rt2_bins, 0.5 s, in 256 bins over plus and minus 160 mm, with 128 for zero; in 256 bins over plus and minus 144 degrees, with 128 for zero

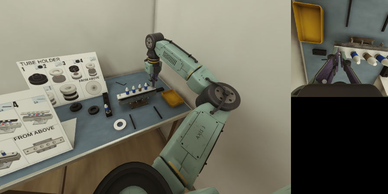R 721 -209 127, 0 0 -100, -24 97 0, 4. Base. Head -16 43. Camera 236 -23 494, 70 -20 -68, -28 -96 0

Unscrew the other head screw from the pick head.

0 128 128 126 128 128 128 217 128 128 128 128 128
